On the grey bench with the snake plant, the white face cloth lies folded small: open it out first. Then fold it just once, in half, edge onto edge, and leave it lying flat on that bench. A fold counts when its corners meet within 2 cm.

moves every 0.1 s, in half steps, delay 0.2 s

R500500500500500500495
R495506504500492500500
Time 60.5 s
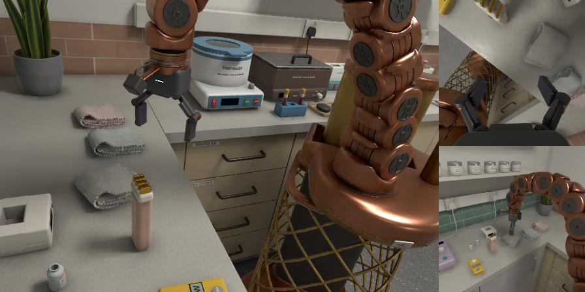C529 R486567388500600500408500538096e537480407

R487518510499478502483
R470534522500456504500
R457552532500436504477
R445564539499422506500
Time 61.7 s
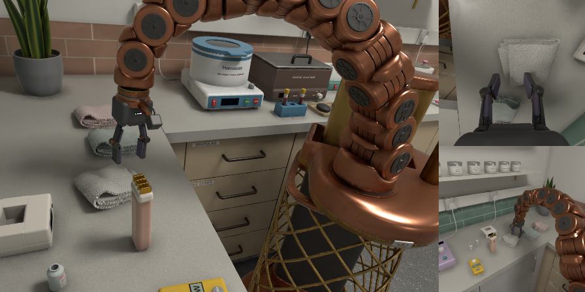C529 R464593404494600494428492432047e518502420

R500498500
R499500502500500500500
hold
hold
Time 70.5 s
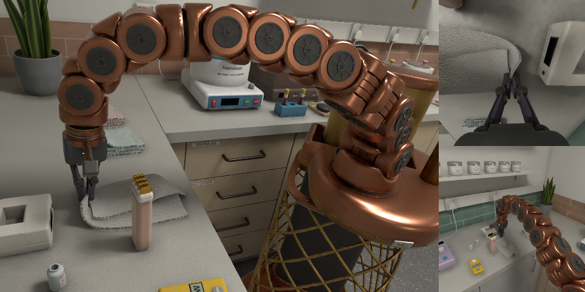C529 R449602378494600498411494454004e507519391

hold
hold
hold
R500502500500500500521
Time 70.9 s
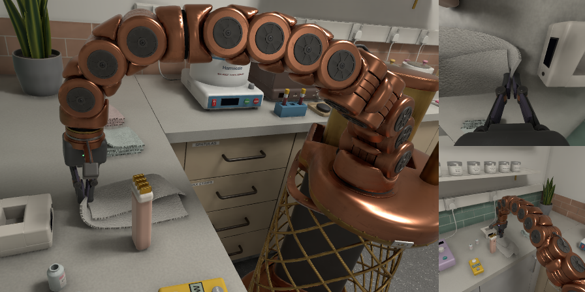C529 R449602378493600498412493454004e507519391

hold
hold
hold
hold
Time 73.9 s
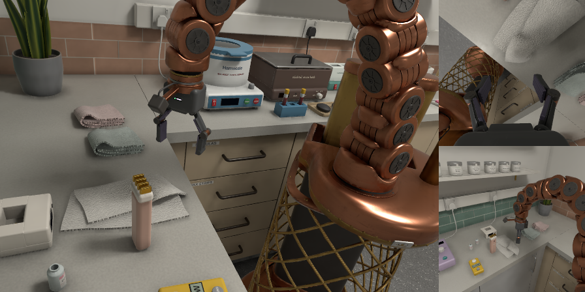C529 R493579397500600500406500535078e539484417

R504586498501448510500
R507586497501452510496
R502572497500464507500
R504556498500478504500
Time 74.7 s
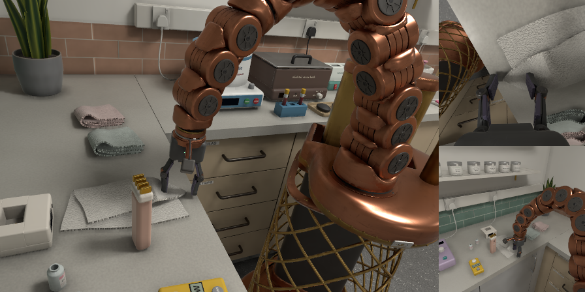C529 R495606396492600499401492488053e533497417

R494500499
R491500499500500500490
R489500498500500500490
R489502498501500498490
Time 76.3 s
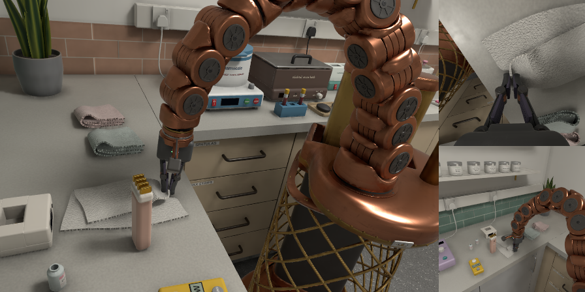C529 R489604395496600500401496488005e528499416

R500498500
hold
hold
hold
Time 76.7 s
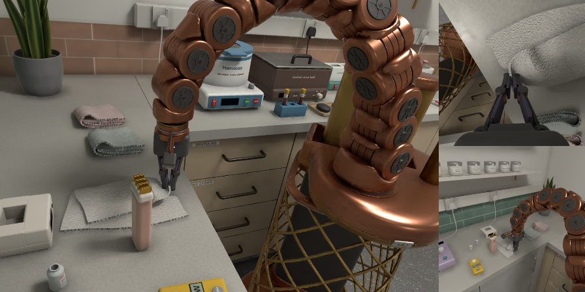C529 R489603395500600500401500488005e528499416

R494488506500512500500
R488474512500524500500
R484464518500542500500
R481464523500556500500
R477474526500562500500
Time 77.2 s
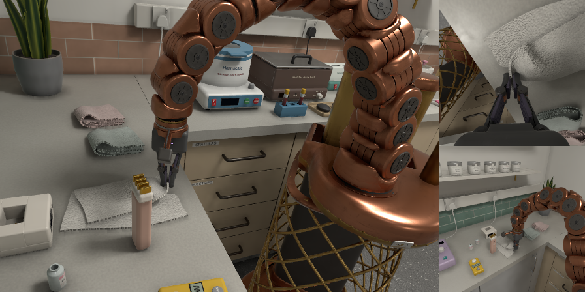C529 R487599397500600500400500500005e528497417

R477484526500564500500
R477490526500566500500
R479490527500568500500
R479490527500566500500
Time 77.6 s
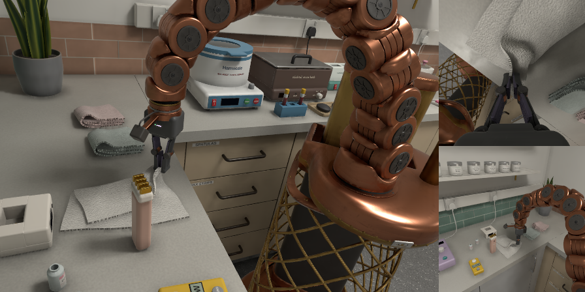C529 R482594403500600500413500549004e527495419

R480492525500566500500
R478498524500566500500
R477504526500566500500
R477506526500566500500
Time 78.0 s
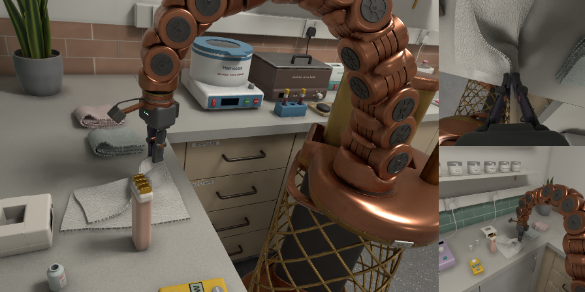C529 R478592408500600500441500581004e525495421

R477506526502566501500
R477506526502566501500
R479506527500566500500
R481512531500566500500
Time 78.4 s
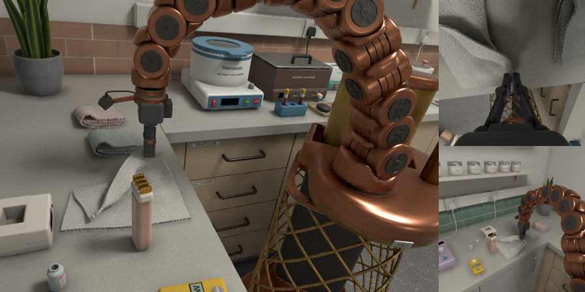C529 R473593414500600500491500600004e521497422

R487518537500562500500
R500524538500552500500
R513526536500538500500
R528524527502520501500
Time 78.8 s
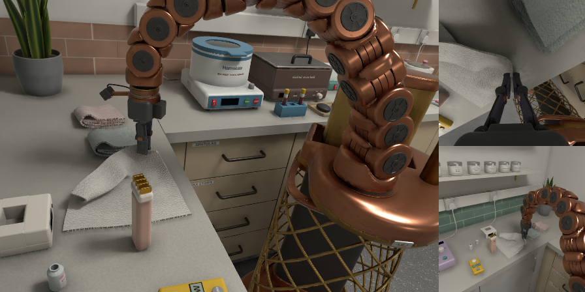C529 R470596420500600500531500595004e518500426

R537522516
R530520504500502500500
R514518497
R504514493
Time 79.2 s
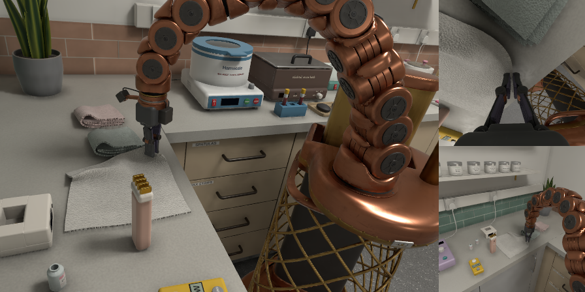C529 R476601425500600500543500590004e521500430

R500510493
hold
hold
hold
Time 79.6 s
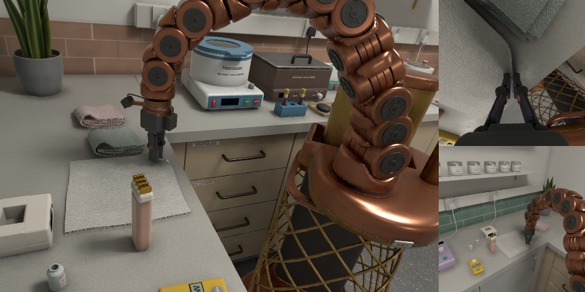C529 R476604424500600500543500590004e520501429

hold
R500500500500500500526
hold
hold
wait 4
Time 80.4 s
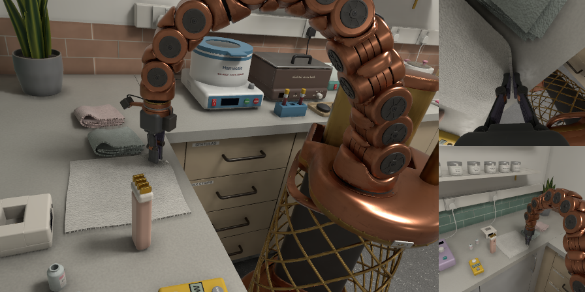C529 R476604424500600500543500590010e520501429

hold
hold
hold
hold
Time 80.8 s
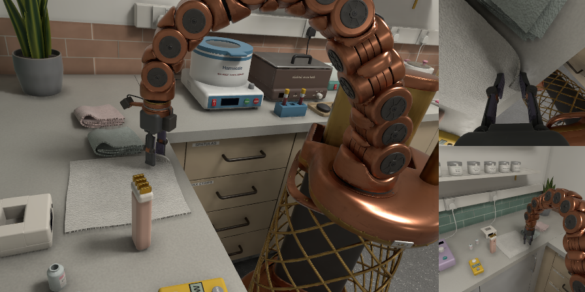C529 R476604424500600500543500590030e520501429

hold
R500492500
R500478500
R502458497500496500505
R502436492500488500500
R505424477500470500528
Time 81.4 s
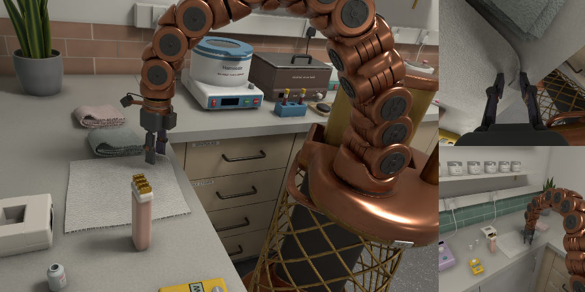C529 R476601424500600500543500590030e522498429

R509424459500444500500
R514430443501422498540
R515432434500410500535
R513440440498418499537
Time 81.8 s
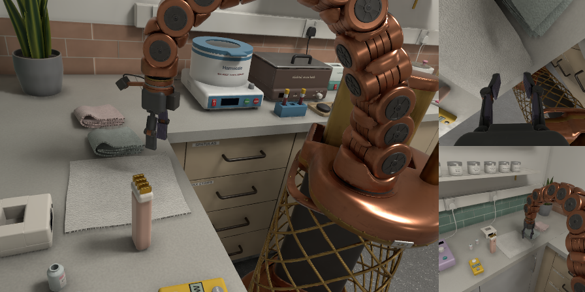C529 R478586417499600500515500599054e528489425

R509456454500438500500
R505476473501462498500
hold
R501500498
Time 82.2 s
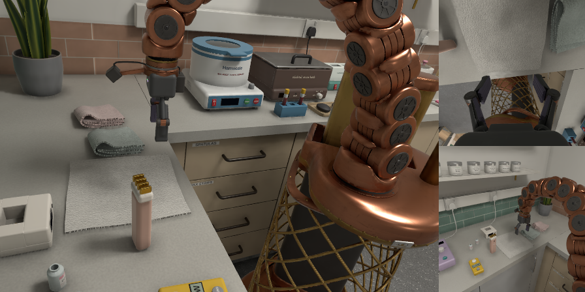C529 R480575406499600500464500593089e532485420

hold
hold
R499512513500512500494
R501526529500526500478
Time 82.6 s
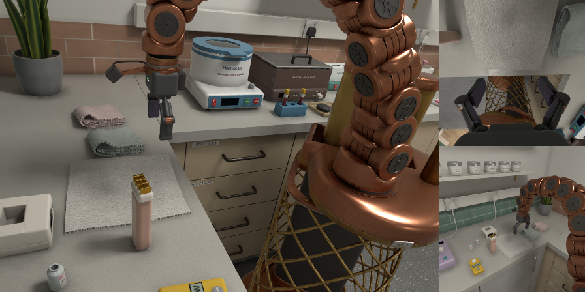C529 R481574406500600500460500592096e532485419

R502546553500544500500
R503560568500558500466
R502568577500566500500
R502570577500568500468
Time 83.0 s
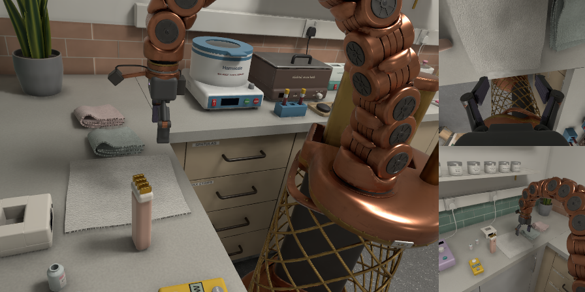C529 R481581413500600500483500598079e530488426

R504570573500564500500
R501564567500558500483
R499558547502540501500
R499552525501522503500
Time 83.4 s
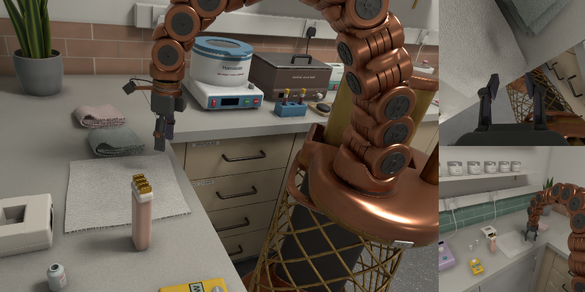C529 R481596429501600500530500596042e526496435

R503538507
R502524501500502500491
R499512494
R497506493500500500487
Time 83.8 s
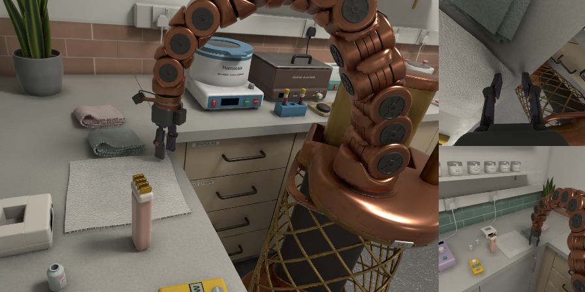C529 R481606434500600500544500590038e523501437

R497500493
R497500493500500500490
R499500494
R499502494502500501490
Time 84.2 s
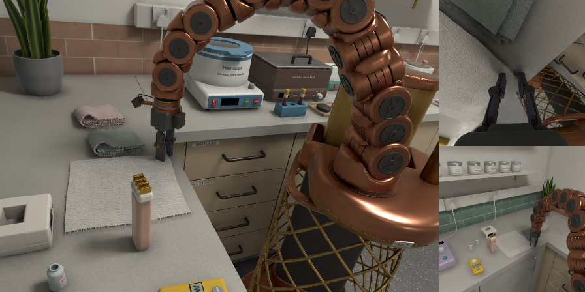C529 R481607433500600500544500590022e523501436

R497502493500500500492
R496502491500500500493
R497502493
R499500494
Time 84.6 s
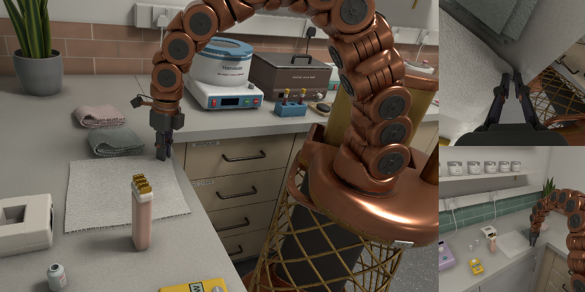C529 R480607431500600500544500590005e522501435

R499492497
R499480494
R496466491
R495460490
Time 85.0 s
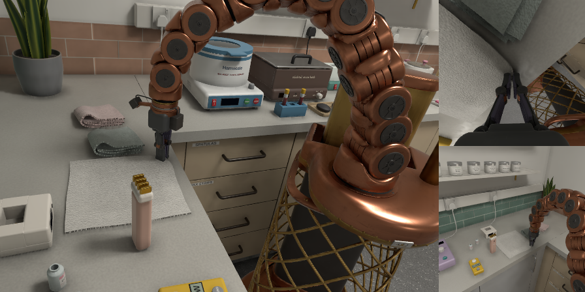C529 R480606431500600500544500590004e523500434

R495472492
hold
hold
hold
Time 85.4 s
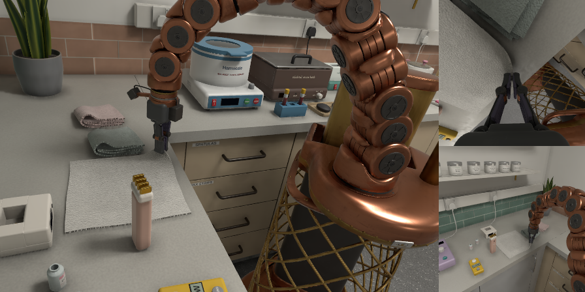C529 R479599429500600500544500590004e524497433

hold
R503490495500490500500
R508478484500478500500
R512466465500460500500
R516464447500442500500
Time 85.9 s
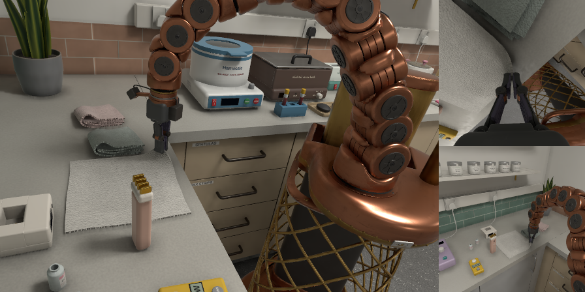C529 R479598428500600500540500592004e525496432

R521474431500426500500
R524488423500416500500
R523504418500412500500
R524514416501412498500
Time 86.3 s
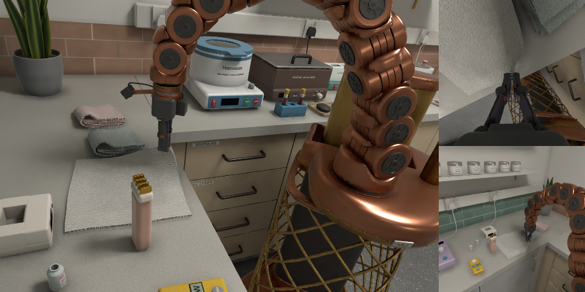C529 R484592414499600500488500599004e530492425

R526518412499414497500
R527516414498418499500
R531512418497428501500
R538508423500442500500
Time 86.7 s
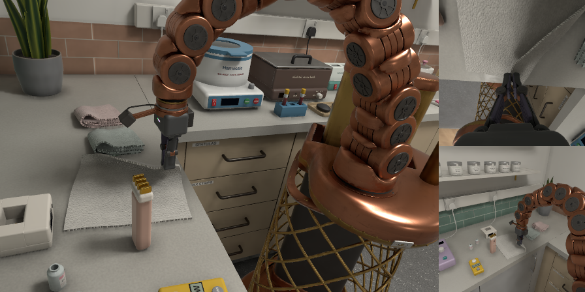C529 R489595396500600500432500573004e530493415

R543502435500460500500
R546498448498474499500
R549494467498486499500
R547492477
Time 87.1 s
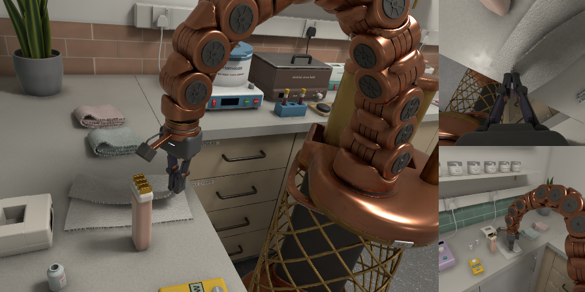C529 R496596383500600501413499549004e535493406

R534490486
R520494491
R509500496
hold
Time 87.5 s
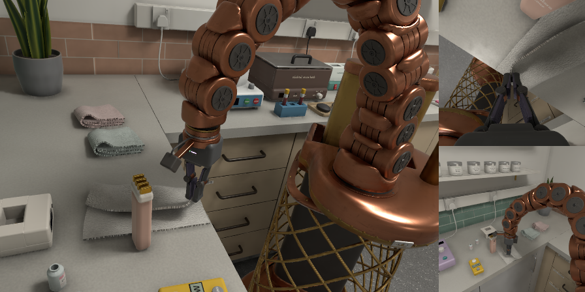C529 R505594379499600500411499546004e540490404

R502500501
hold
hold
R500500500500498500500
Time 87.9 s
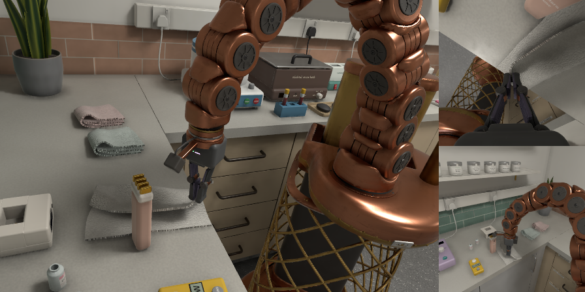C529 R506594378500600500411500546004e540490405

hold
hold
R508498498
R518494497
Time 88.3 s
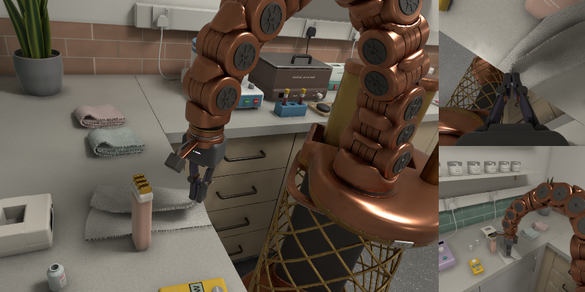C529 R506594378500600500411500545004e540490405

R523492498
R520492498
hold
R503496499
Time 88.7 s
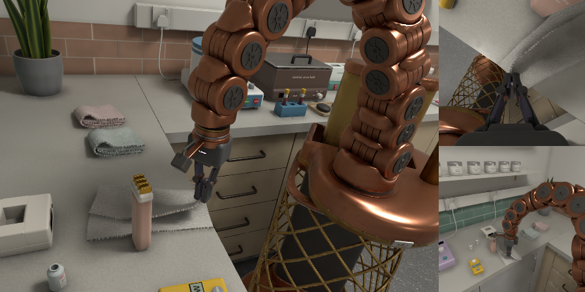C529 R509594378500600500411500545004e543488405

hold
hold
R500500500
R500502500
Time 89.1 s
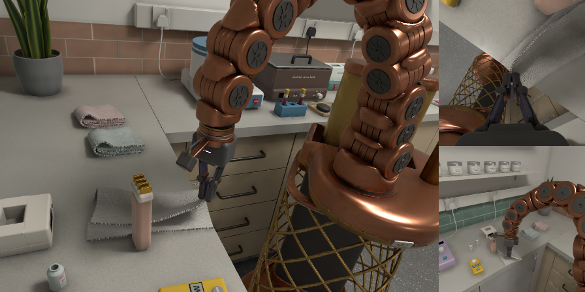C529 R510593378500600500411500545004e543488405

R501506498
R500514496
R502524492500498500500
R502532492500496500500
R504534490
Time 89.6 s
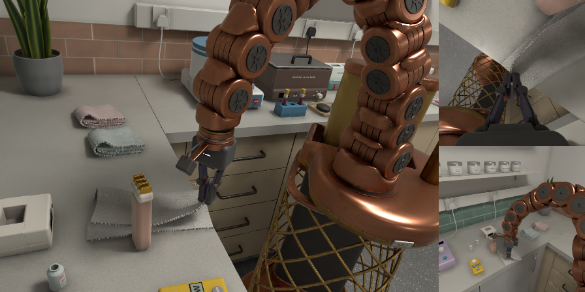C529 R510596377500600500411500545004e542489403

R502534489500498500500
R502528492500498500500
R502520497
R501510498500498500500
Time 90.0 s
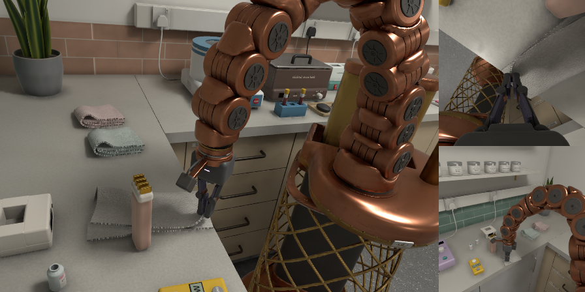C529 R511603375500600500410500543004e540494400

hold
hold
hold
R502500501500500500521
hold
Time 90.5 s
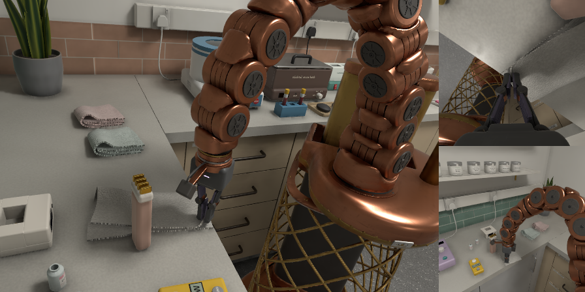C529 R511604375500600500409500542004e539494399

R500500500
hold
hold
hold
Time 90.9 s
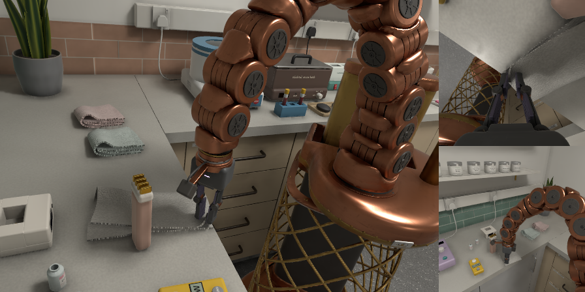C529 R511604375500600500409500542022e539494399

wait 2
R500492500
R500478500
R498460503500498500500
R492442509500492500500
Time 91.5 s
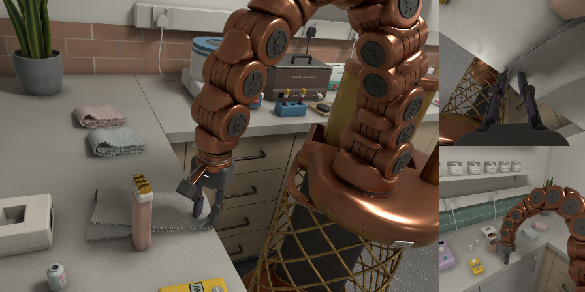C529 R511603375500600500409500542025e540493400

R474436524500476500504
R450442547500454500500
R426456555500434500509
R411470549500420500500
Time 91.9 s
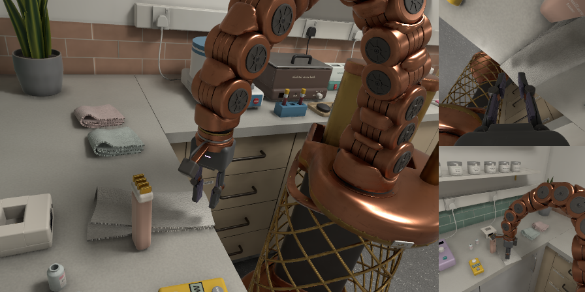C529 R507591378500600500405500531026e541488409

R402484529502418501509
R400496506502420501500
R403504490502424501511
R410512475502430501500
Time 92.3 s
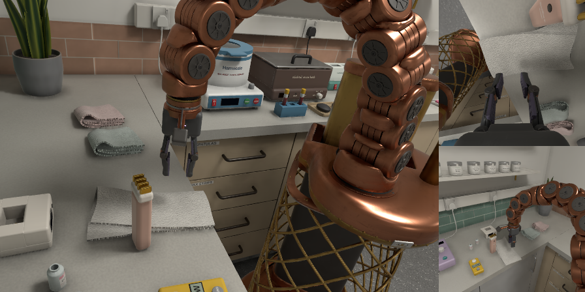C529 R487585387501600499405501470042e531494413

R418522466502436504500
R426530457503442502505
R434536450502450501500e454554418
R441544447502456501504e452554428
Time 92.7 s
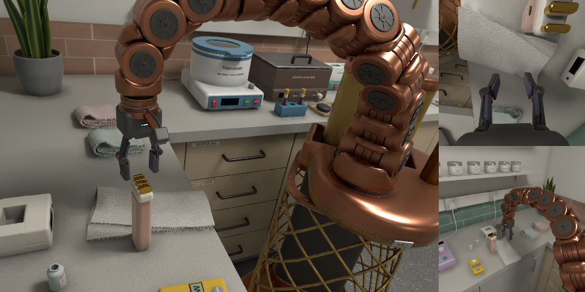C529 R471588381501600500425501434049e521504398

R453540455501464503500e462550444
R464532464501472503500e474544458
R479516477501484503500
hold
